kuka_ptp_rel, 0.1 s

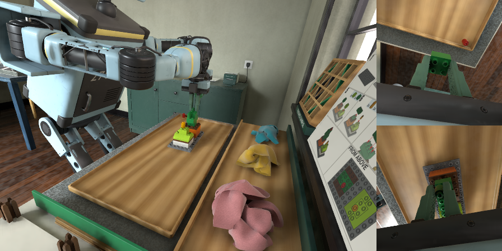R joints 109 -5 -82 78 79 -96 -10, 466 108 125, 0 0 -100, 100 4 0, 15. L joints 127 63 -99 123 93 -87 -28, 427 286 153, 0 0 -100, -100 -4 0, 31. Torso joints 387. Base. Camera 721 -639 373, -32 86 -39, 93 37 7

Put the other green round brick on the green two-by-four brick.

R: PTP_REL {A1 -0.10, A2 0.05, A3 -0.06, A4 0.16, A5 -0.07, A6 0.04, A7 0.11}
R: GRIP(0.4)
L: GRIP(0.0)
